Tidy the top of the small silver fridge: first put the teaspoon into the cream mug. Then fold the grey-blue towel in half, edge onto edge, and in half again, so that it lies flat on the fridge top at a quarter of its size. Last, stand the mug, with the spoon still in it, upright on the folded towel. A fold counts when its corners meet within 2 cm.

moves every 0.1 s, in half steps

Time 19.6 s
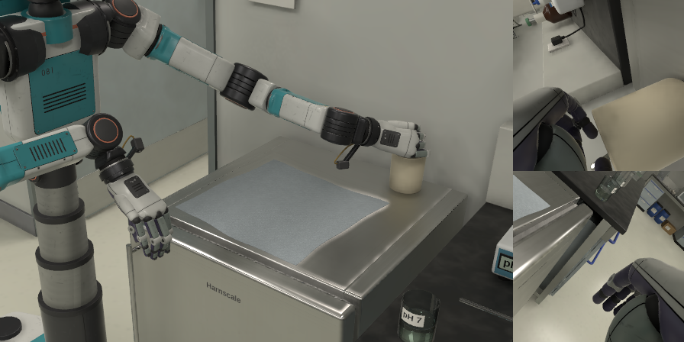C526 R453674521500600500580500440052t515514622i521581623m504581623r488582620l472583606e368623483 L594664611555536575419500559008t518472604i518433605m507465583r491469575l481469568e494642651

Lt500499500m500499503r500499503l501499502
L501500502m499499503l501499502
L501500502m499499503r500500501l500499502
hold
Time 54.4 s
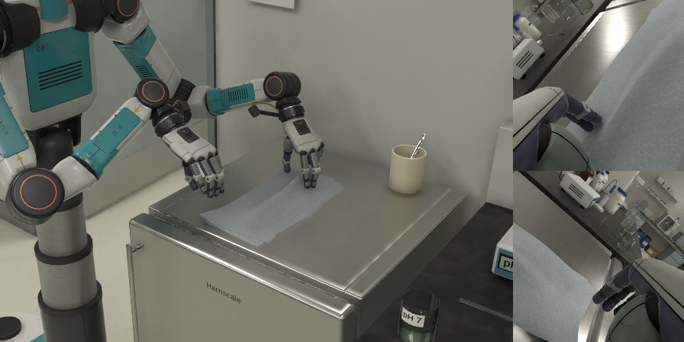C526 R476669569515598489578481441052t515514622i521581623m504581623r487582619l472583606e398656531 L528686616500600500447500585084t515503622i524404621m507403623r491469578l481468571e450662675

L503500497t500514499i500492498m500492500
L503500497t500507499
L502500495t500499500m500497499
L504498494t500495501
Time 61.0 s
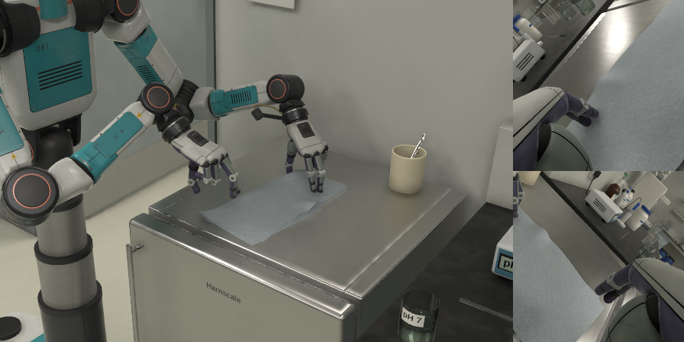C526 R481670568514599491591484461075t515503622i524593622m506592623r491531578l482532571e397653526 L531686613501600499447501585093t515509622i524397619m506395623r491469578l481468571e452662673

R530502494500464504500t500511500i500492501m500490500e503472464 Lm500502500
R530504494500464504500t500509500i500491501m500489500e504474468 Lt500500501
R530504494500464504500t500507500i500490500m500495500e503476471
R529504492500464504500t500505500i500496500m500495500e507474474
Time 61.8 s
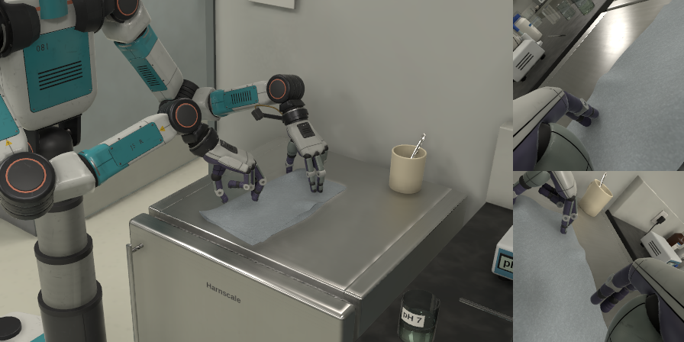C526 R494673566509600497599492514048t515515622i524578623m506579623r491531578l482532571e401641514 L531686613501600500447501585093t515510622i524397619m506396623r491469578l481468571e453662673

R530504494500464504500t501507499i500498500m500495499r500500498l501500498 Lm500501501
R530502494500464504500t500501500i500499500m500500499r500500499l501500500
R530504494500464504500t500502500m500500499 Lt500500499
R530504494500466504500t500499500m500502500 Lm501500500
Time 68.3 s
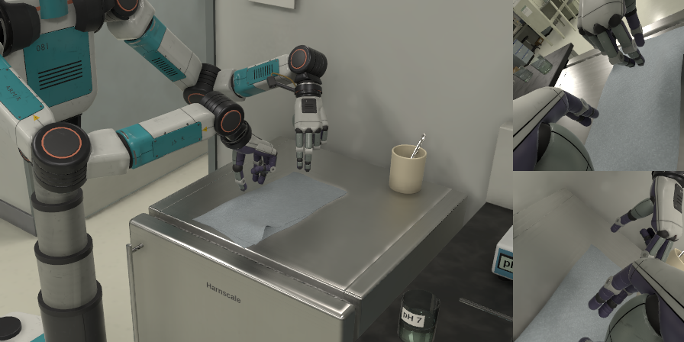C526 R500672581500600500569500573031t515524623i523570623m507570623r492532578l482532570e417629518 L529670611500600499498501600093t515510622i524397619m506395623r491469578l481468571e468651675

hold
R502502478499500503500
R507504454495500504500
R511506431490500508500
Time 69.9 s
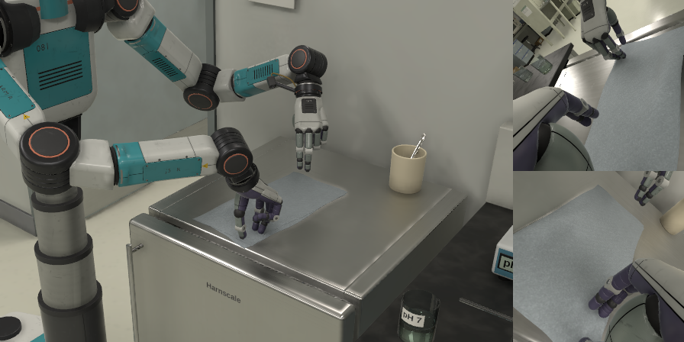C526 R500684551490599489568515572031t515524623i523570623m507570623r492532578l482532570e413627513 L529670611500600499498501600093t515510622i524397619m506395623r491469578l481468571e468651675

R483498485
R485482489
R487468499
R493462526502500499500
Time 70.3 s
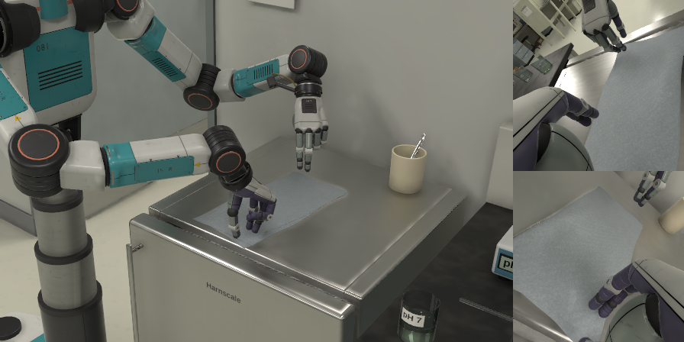C526 R496681549490599489568514572031t515524623i523570623m507570623r492532578l482532570e410626509 L529670611500600500498500600093t515510622i524397619m506395623r491469578l481468571e468651675

R498464553505500496500
R504472574506500493500
R506482584508500493500
R506486588510500492500
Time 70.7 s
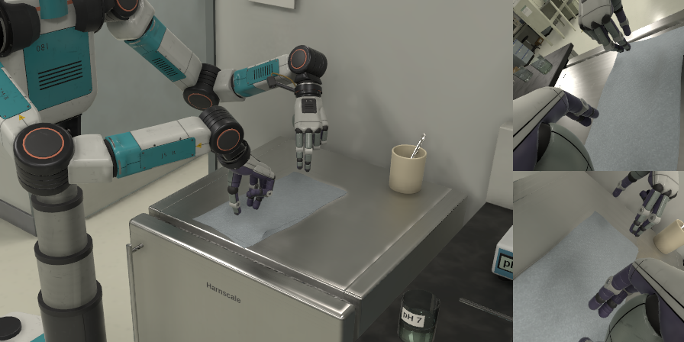C526 R497675563494600494568509573031t515524623i523570623m507570623r492532578l482532570e412627512 L529670611500600500498500600093t515510622i524397619m506395623r491469578l481468571e468651675

R507488586510500492500
R506488573508500493500
R504490557506500493500e514502518
R502494532e507498508
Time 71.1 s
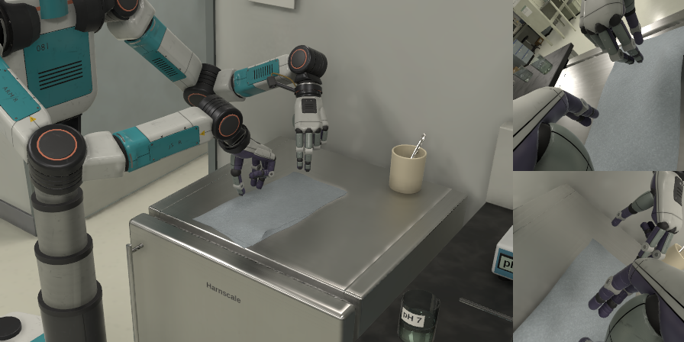C526 R499673579500600499569501573031t515524623i523570623m507570623r492532578l482532570e415629517 L529670611500600499498501600093t515510622i524397619m506395623r491469578l481468571e468651675

hold
hold
R499500498
R499500503t500499499i500502500m500502500 L499498498500502500500t500498500i500501501m500501500
R501502513t500495499i500505500m500505500 L502500484500512500500t500494500i500505502m500505500
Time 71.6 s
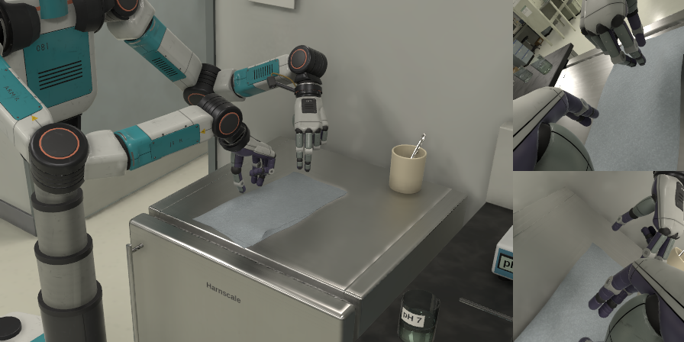C526 R499673581500600500569500573032t515524622i523571623m507571623r492532578l482532570e416629517 L529670611500600499498501600093t515510622i524397619m506396623r491469578l481468571e468651674

R504506526500498500500t500493500i500507500m500507500 L506504467502524499500t500492500i500507502m500508500
R507508543 L508504456502532499500t500490500i500509503m500510500
R508510551499498503500 L507504449500536500500t500490500i500510502m500510500
R506510547 L504506446500536500500t500489500i500509502m500511500
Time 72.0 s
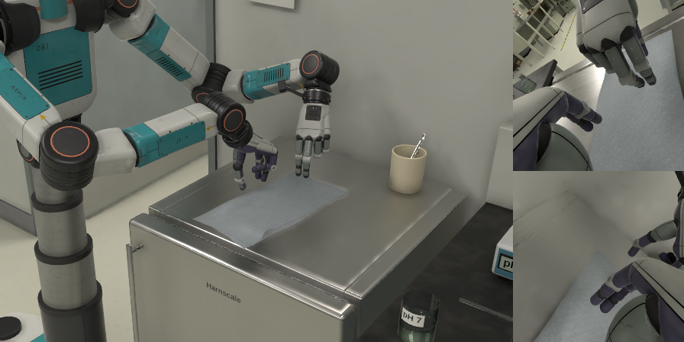C526 R500675589499600500568501574045t515518622i523577623m507578623r492532578l482532570e419630523 L531671602500600500520500598076t515498622i524407622m506407623r491469578l481468571e475648667

R504506535500498500500 L500506446500536500500t500490500i500509501m500511500
R501502519 L491506441500538500500t500491500m500505500
L483506436499538498500m500504500
L472508431499536498500t500502500i500503500m500503500
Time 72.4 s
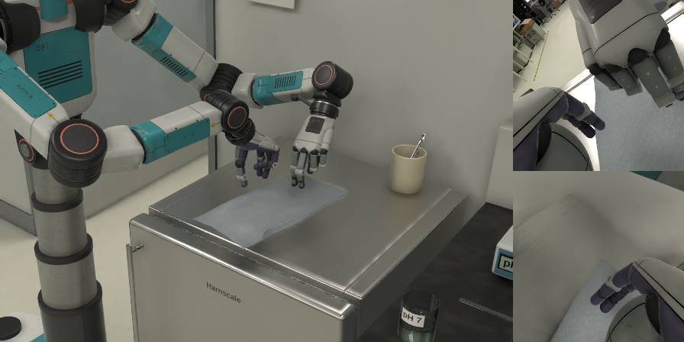C526 R501676594499600499567501574045t515517622i523578623m507578623r492532578l482532570e421631526 L529673589500600500547500588056t515487622i524416623m506416623r491469578l481468571e482645655

L466508432500534500500t500501500
L465508441500530500500t500499500
L472506453500524500500t500497499i499500500m500503499l501500500
L483502474500512500500t500490499i500504500m500506499r500501497l501500497
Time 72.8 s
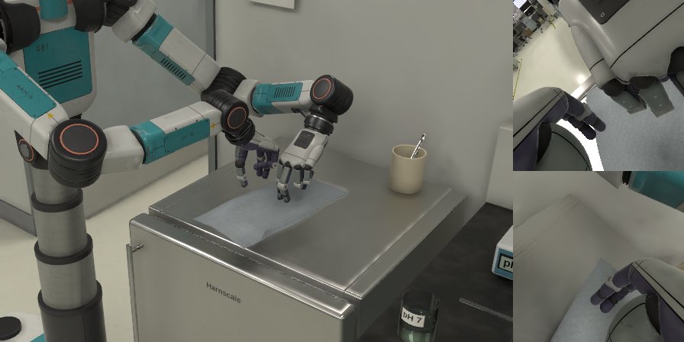C526 R501676594499600500567501574045t515517622i523578623m507578623r492532578l482532570e421631526 L522675576500600501566499575053t516487622i523418623m506419623r491469578l481468571e483644644

L494500491t499499500i500501500m500499500r500500499l501500500
Lt500497500m500501500
L498500501500500500500t500504500m500497500r500499501
R500502500 L498502501
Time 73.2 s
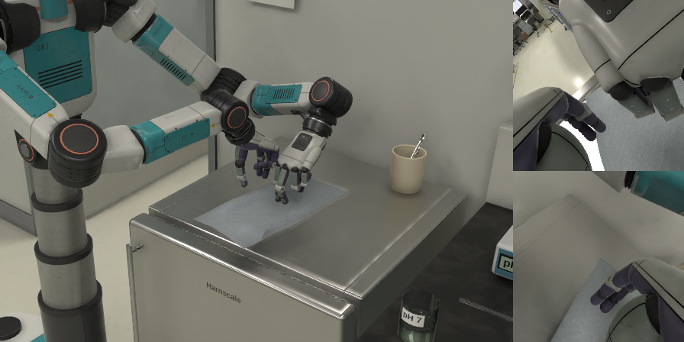C526 R501676594499600500567501574045t515517622i523578623m507578623r492532578l482532570e421631526 L521675575501600500567499574048t515483622i523420623m506421623r491469578l482468570e483644643

R500520500 L500516500
R498536501 L501532502
R498542501 L498538501
R500536500 L500534500
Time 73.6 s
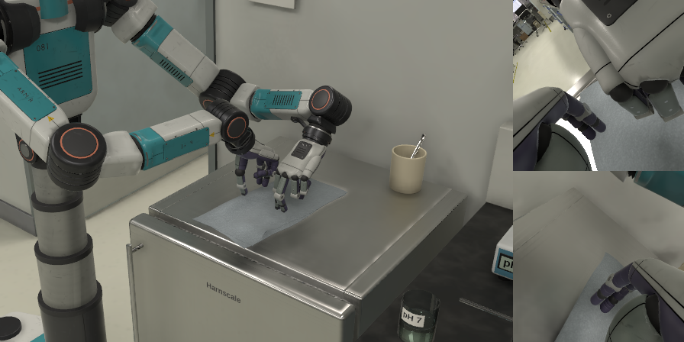C526 R501682594499600500567501574045t515517622i523578623m507578623r492532578l482532570e420633528 L521681575500600501567499574052t515486622i523419623m506419623r491468578l482468570e482645643

R500528500 L500526500
R500520500 L500520500
R498510501
R497506499
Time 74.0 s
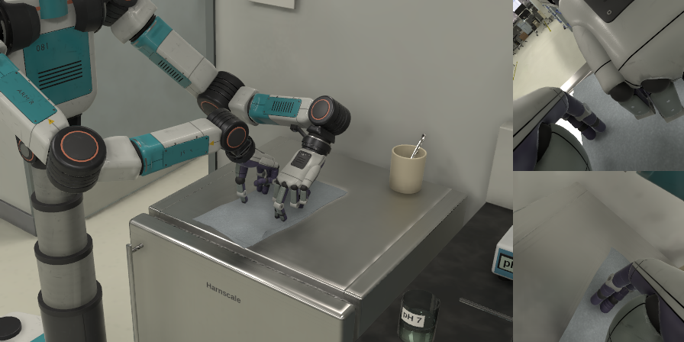C526 R501686594500600500567501574046t514517622i523578623m507577623r492532578l482532570e420635529 L521686575501600501567499574052t515486622i523419623m506419623r491468578l482468570e481646643

Rt501500500m499501500
hold
Rt501504500i500499500m500499500
Rt501505500i500495500m500496500
hold
Rt501504500i500496500m500496500 L500500500
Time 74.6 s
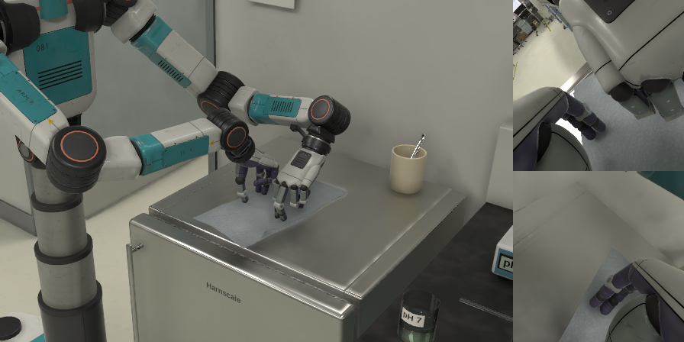C526 R501686594499600499567501574040t515519622i523573623m506575622r492532578l482532570e420635529 L521685575501600501567499574052t515486622i523419623m506419623r491468578l482468570e481646643

Rt500504500i500496500m500496500
Ri500496500m500496500
Rt500504500i500496500m500496500
Rt500505500i500496500m500496500
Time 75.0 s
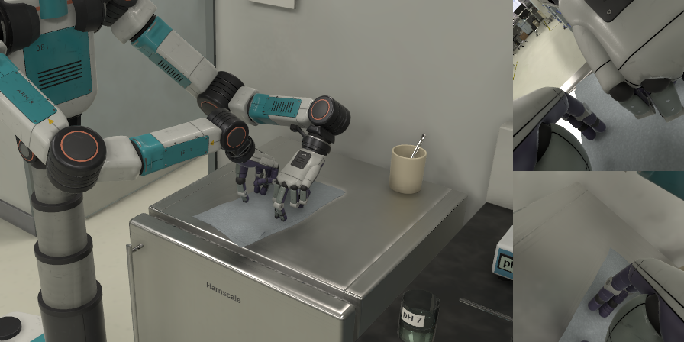C526 R501686594500600499567501574033t514521622i523568623m506571623r492532578l482532570e420635529 L521686575501600501567499574052t515486622i523419623m506419623r491468578l482468570e481646643

Ri500496500m500496500
Rt501505500i500496500m500495500
Rt501506500i500496500m500495500
Rt501506500i500496500m500495500
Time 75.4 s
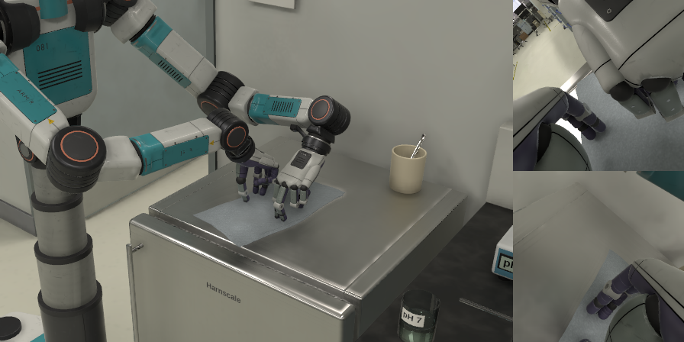C526 R501686594500600500567501574028t514523623i523563623m506568623r492532578l482532570e420635529 L521686575501600501567499574052t515486622i523419623m506419623r491468578l482468570e481646643

Rt501502499i500496499m500494499
Ri500496499m500494499
Rm500494500
hold
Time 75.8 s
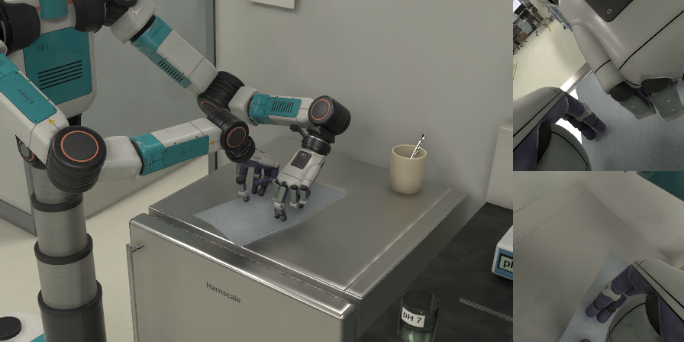C526 R501686594500600500567500574023t515523622i523559622m506562623r492532578l482532570e420635529 L521686575501600500567499574052t515486622i523419623m506419623r491468578l482468570e481646643

Ri500501500m500499500
Rt500501500i500501500
Rm500502500
Ri500502501
Rt501513497i500499500m500494498r500499498l501500499
Rt502524492i499492497m499488495r500499496l501499497
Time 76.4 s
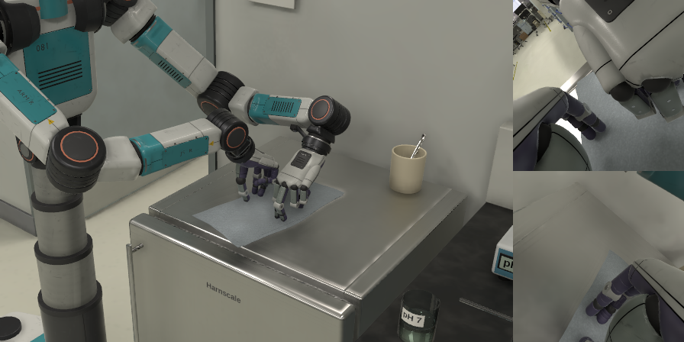C526 R501686594500600500567500574020t515526621i523561622m506562622r492531578l482532570e420635529 L521686575501600501567499574052t515486622i523419623m506419623r491468578l482468570e481646643

Rt504532487i498486496m499483493l502499496
Rr500499496l502499496
Rt502513494i498491497m499492497r500499496l502500496
Rt498486507i501502501m500509505r499501504l499501505
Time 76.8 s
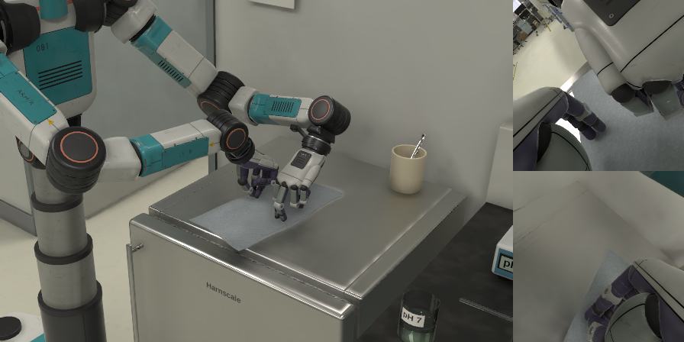C526 R501687594499600500567501574000t517546615i523554621m505548618r492530573l483531564e419635529 L521686575501600501567499574052t515486622i523419623m506419623r491468578l482468570e481646643

Rt498489507i501499500m501506505
Rt498494505m502504504
Rt499501502i501497499m501500502l500501502
Rt499502502i500496499m500498502
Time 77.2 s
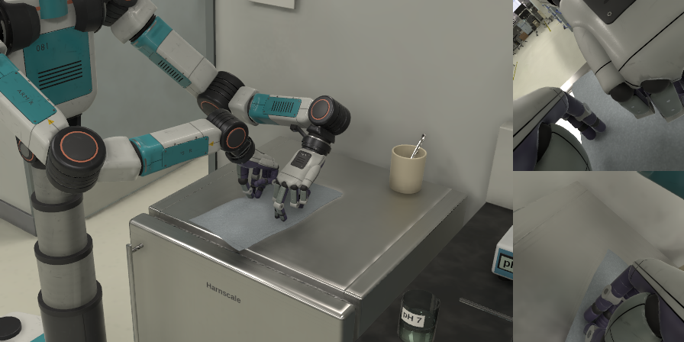C526 R501686594500600500567501574000t515540621i524553621m506552622r491532579l482532570e420635529 L521686575501600501567499574052t515486622i523419623m506419623r491468578l482468570e481646643

R500500500t500503501i500496499m500497501
Rt500504500m500496500
Rt500506500
hold
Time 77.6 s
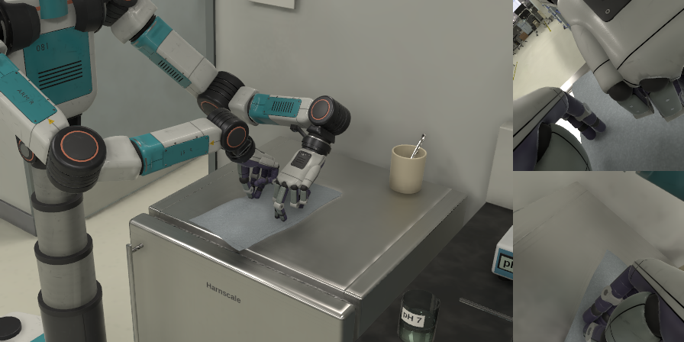C526 R501686594499600500567501574000t516541623i524550620m506550623r491532579l482532570e420635529 L521686575501600501567499574052t515486622i523419623m506419623r491468578l482468570e481646643

Rt499507499
Rt501513493i498493497m499492496r500499498l501500499
Rt503525487i496488495m498486493r501499496l501499497
Rt505533479i494484492m497481489l502499496
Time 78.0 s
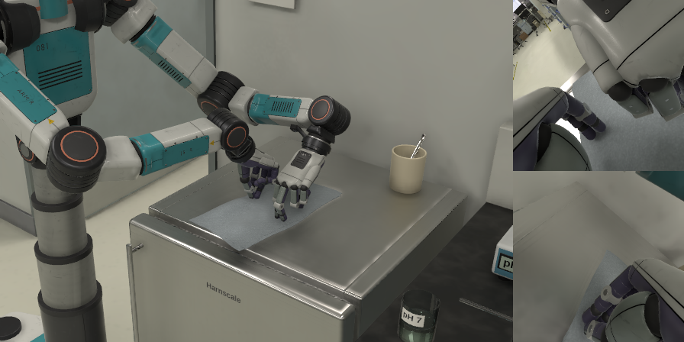C526 R501686594499600500567501574000t516544622i526548619m506549623r491531577l482532569e420635529 L521686575501600501567499574052t515486622i523419623m506419623r491468578l482468570e481646643

Rt504532481i493487494r500499496l502499496
Rt504530481r500499496l502500496
Ri494486493r500499496l501499496
Rr500499496l501499496
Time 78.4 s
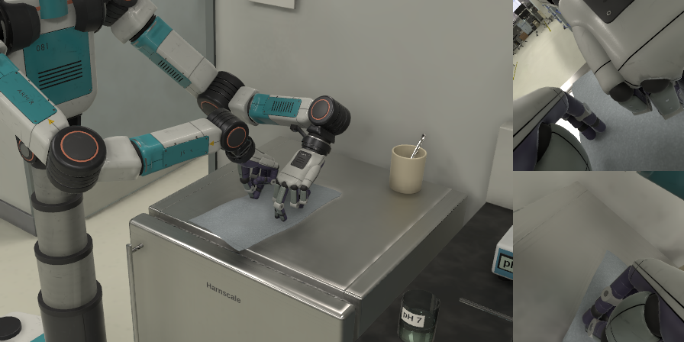C526 R501686594499600500567501574000t516546621i524548619m506546622r492530573l484531563e420635529 L521686575501600501567499574052t515486622i523419623m506419623r491468578l482468570e481646643

R500498500r500499496l500499497 L500496500
R500490500r500499496l500500498 L500488500
R498482501r500499496l500500498 L500480500
R498484501r500499496l500501498 L498486501
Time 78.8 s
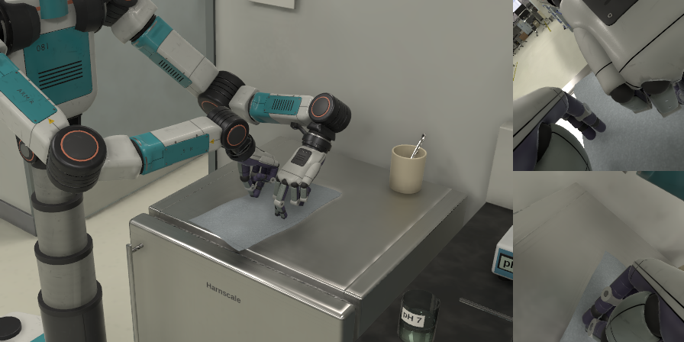C526 R501685594499600500567501574000t516546621i524548619m506546622r492529569l484530560e420634528 L522684575501600501567499574052t515486622i523419623m506419623r491468578l482468570e482646643

Rr500500496 L498494501
Rl500501499
Rt499498500i500504501m500505500r500501501l500501504
Rt499498501m500505501r500500503l500500504
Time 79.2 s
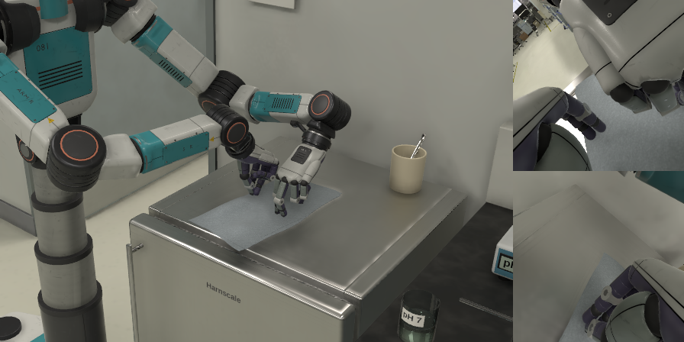C526 R501683594499600500567501574000t516544622i524550620m506549623r492529567l483531559e420634528 L521683575501600501567499574052t515486622i523419623m506419623r491468578l482468570e482646643

R499498498t499491502i500509503m501511502r500500503l500500503 L499500498
Rt499479502i501518504m501523502r499500503l500500506 L498498496
R497498497t500473501i501525503m501531501r499503506l499501509 L497498497
R495498498t500476499i500522501m499519499r499503506 L497498497
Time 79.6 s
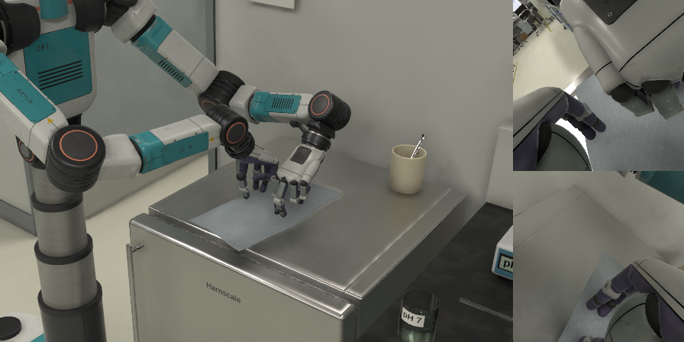C526 R501683593499600500567501574038t515522624i525573624m507577625r491530574l482531566e420634528 L521683574501600501567499574052t515486622i523419623m506419623r491468578l482468570e482646643

R497500497t500486498i498515499m499511498r500502504l500501505 L497498497
R497500497r500500502 L497498497
R497498497i499503499r500500501l500501502 L497498497
R497498497r500500501 L497498497
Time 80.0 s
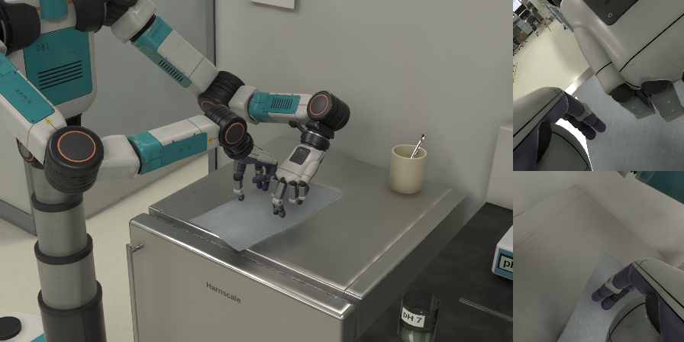C526 R500683592499600500567501574056t515512622i524583623m506583623r491532578l482532570e419634527 L520682574501600501567499574052t515486622i523419623m506419623r491468578l482468570e482646642

R497498497 L497498497
R497498497 L497498497
R497500497 L497498497
R497500497 L497498497
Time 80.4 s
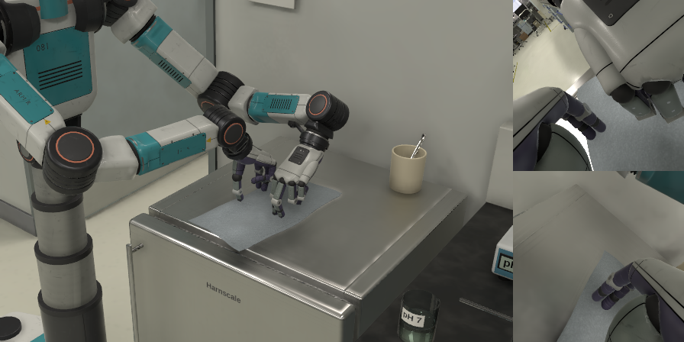C526 R500683592499600500567501574056t515512622i524583623m506583623r491532578l481532570e419634526 L520682573501600501567499574052t515486622i523419623m506419623r491468578l482468570e481646642

R497498497 L497498497
R497498497 L498498496
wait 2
L498500501
hold
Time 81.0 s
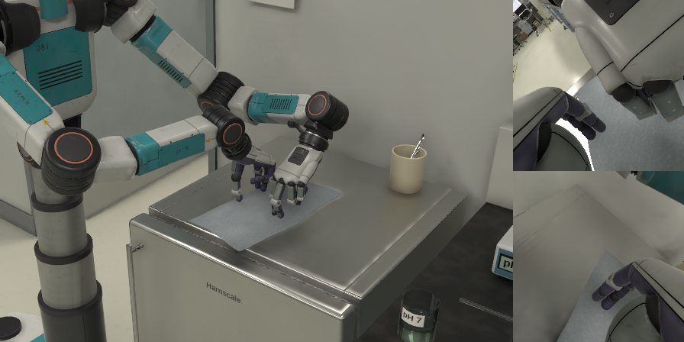C526 R499683591499600500567501574056t515512622i524583623m506583623r491532578l481532570e418634525 L520682572501600501567499574052t515486622i523419623m506419623r491468578l482468570e481646642

hold
hold
R500508500 L500506500
R498516501 L500512500
R498520501 L498516501
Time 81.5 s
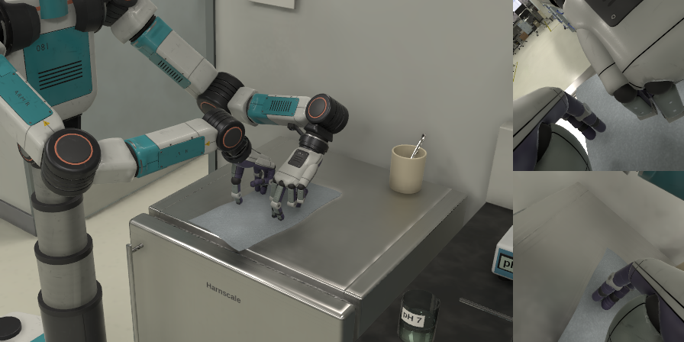C526 R499685591499600500567501574056t515512622i524583623m506583623r491532578l481532570e418635526 L520684572501600501567499574052t515486622i523419623m506419623r491468578l482468570e481646642

R500516500 L498514501
R500510500 L498508501500502500500
Rm500501500
hold
Rt500501500m500502500
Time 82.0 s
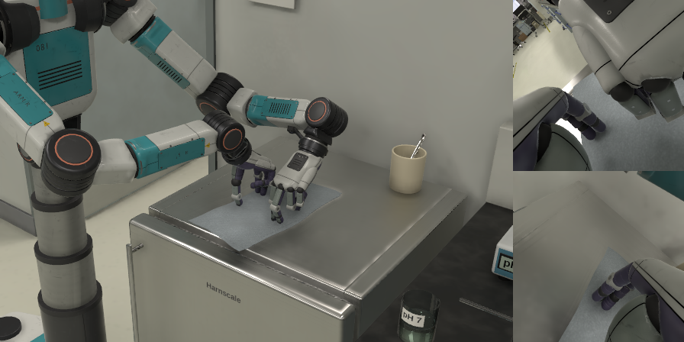C526 R499686591499600499567501574056t515512622i524583623m506582623r491532578l481532570e418636527 L519686572501600501568499574052t515486622i523419623m506419623r491468578l482468570e481647641

Rt500502500i500497500m500499500
Rt500505500i500494500m500496500
Ri500494500
Ri500495500m500496500
Rt500505500i500495500m500496500
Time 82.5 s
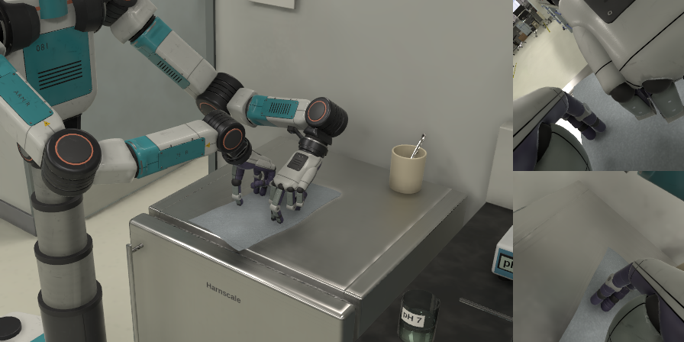C526 R499686592499600499567501574051t515513622i524577623m506580622r491532578l481532570e418636527 L519686572501600501568499574052t515486622i523419623m506419623r491468578l482468570e481647641

Ri500495500m500496500
Rt500505500i500496500m500496500
Ri500496500m500496500
Rt500505500i500496500m500496500
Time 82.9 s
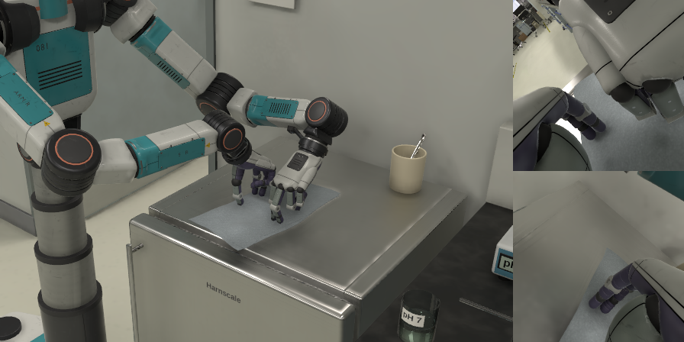C526 R499686592500600499567501574045t515514622i524571623m506577623r491532578l481532570e418636527 L519685572501600501568499574052t515486622i523419623m506419623r491468578l482468570e481647641

Rt500506500i500496500m500496500
Ri500496500m500496500
Ri500495500m500496500
Rt500506500i500495500m500495500
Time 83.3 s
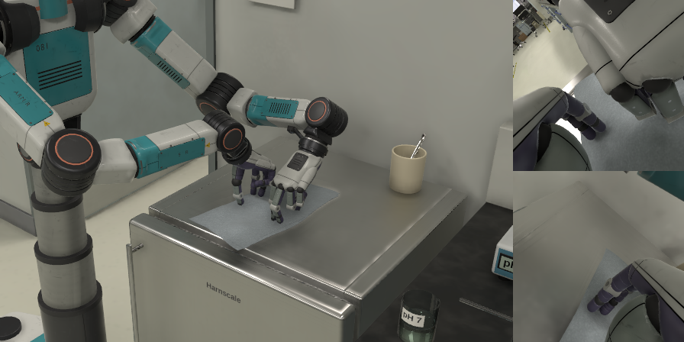C526 R499686592500600499567501574040t515515622i524566623m506574623r491532578l481532570e418636527 L519685572501600501568499574052t515486622i523419623m506419623r491468578l482468570e481647641

Rt500507500i500495500
Rt500502500i500495499m500495500
Ri500495499m500495500
Rm500494500
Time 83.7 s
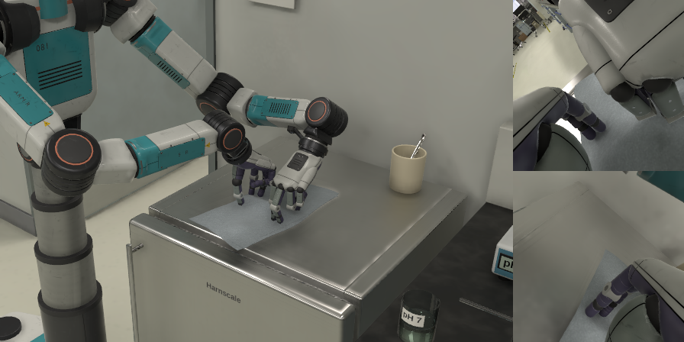C526 R500686592500600500567500574035t515515623i524558622m507572623r491532578l481532570e418636527 L520686572501600501568499574052t515486622i523419623m506419623r491468578l482468570e481647641

Ri500499500m500499500
Ri500499500
Ri500497499
Ri500496499
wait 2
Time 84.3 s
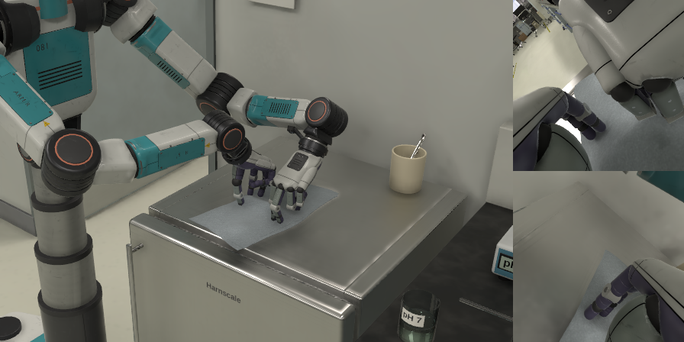C526 R499686592500600500567500574034t515515622i524555621m507572623r491532578l481532570e418636527 L519685572501600501568499574052t515486622i523419623m506419623r491468578l482468570e481647641

Ri500496499
hold
Ri500495499
Rt501505499
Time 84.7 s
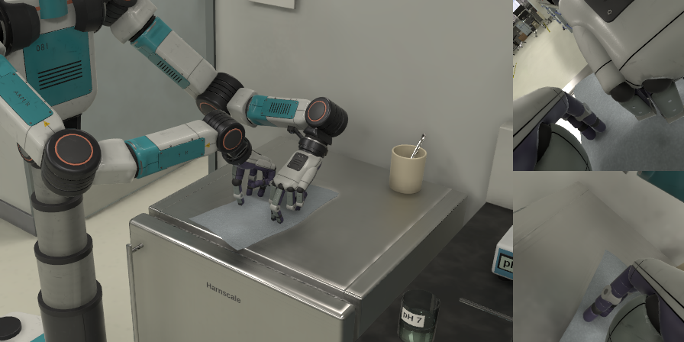C526 R499686592500600500567500574032t515515622i524552620m507572623r491532578l481532570e418636527 L519685572501600501568499574052t515486622i523419623m506419623r491468578l482468570e481647641

Rt501518497i498494498m499492498r500499498l501500499
Rt503530492i496490496m499486496r500499496l502499496
Rt504535487i495486493m499481493
Rt503528488i496488493m499484494r500499496l502499496
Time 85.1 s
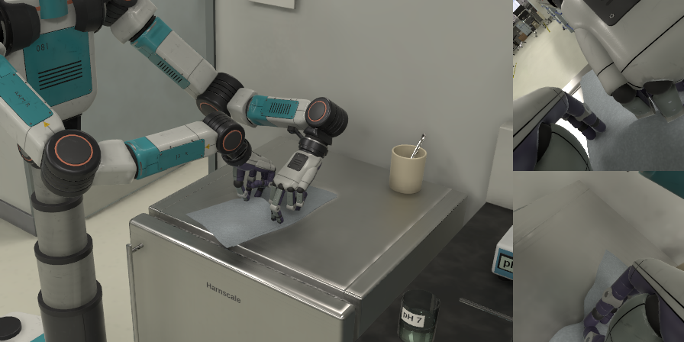C526 R499687591500600500567500574000t515537618i522545618m506559619r492531575l483531566e418636527 L520686572501600501568499574052t515486622i523419623m506419623r491468578l482468570e481647641

Rt503520491i497490494m500489496r500499496l502499496
Rt503520492i496490495m500491498r500499496l501499496 L500500500
Rt504519492m500494499r500499496l501499496
Rt504519491m500495499r500499496l501500497
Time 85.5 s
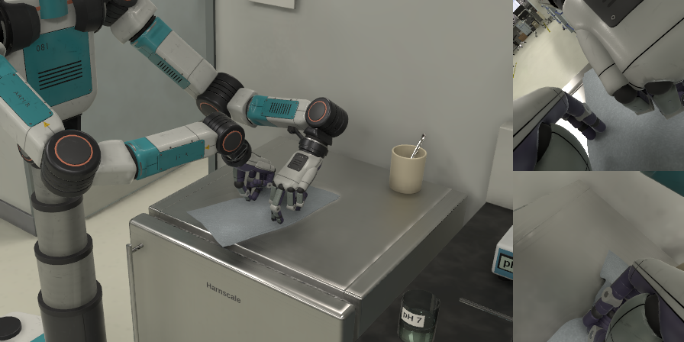C526 R499687591499600500567501574000t514542617i523546618m506550617r492529571l484530561e418636527 L520686572501600501568499574052t515486622i523419623m506419623r491468578l482468570e481647641

Rt504520491m500495499r500499496l501500497
Rm500495499r500499496
Rt501496504i501502501m500508505r499503509l498502511
R499496498t501499504m500504505r499503510 L500494500
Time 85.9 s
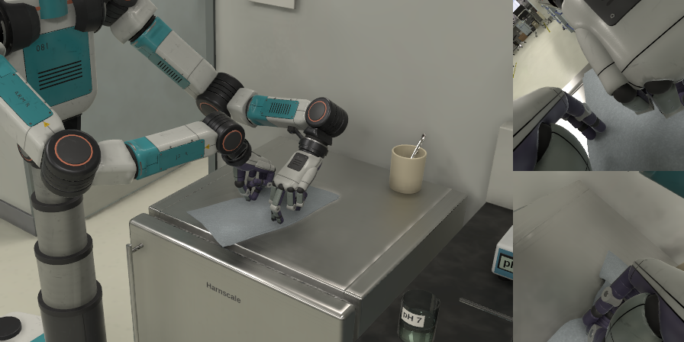C526 R499686592500600500567501574000t514541619i524548619m506552620r491530574l483530565e418636527 L520686572501600501568499574052t515486622i523419623m506419623r491468578l482468570e481647641

Rm500502503 L500492500
Rt501502502m500499502
Rt501503501m500497501
Rt501504500m500496500
